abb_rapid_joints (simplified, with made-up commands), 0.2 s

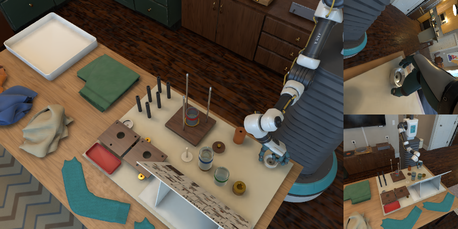R joints 29 -6 72 37 -102 -116, 498 -65 32, 28 17 -95, -51 86 1, 75, tips 15 2 125, 24 92 126, 6 92 126, -10 40 66, -22 39 60. Torso joints 417. Base. Camera 1173 -17 1199, -42 -38 -83, -63 77 -3
MoveAbsJ [29.0,-6.0,72.0,36.6,-101.6,-116.5], v10, fine, tool0;
g_MoveTo 74.9;
Set_thumb [15.1,1.8,124.5];
Set_index [24.0,91.7,125.7];
Set_middle [6.5,91.7,125.7];
Set_ring [-9.6,40.4,65.9];
Set_little [-21.5,39.3,59.7];
Set_torso [416.9];
Set_base [0.0,0.0,0.0];

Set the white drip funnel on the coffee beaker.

MoveAbsJ [29.0,-6.0,71.8,36.6,-101.3,-116.7], v10, fine, tool0;
g_MoveTo 75.4;
Set_thumb [15.1,1.5,124.5];
Set_index [24.0,91.8,125.7];
Set_middle [6.4,91.1,125.7];
Set_ring [-10.2,40.1,65.4];
Set_little [-21.5,38.7,59.8];
Set_base [0.0,-0.1,0.0];
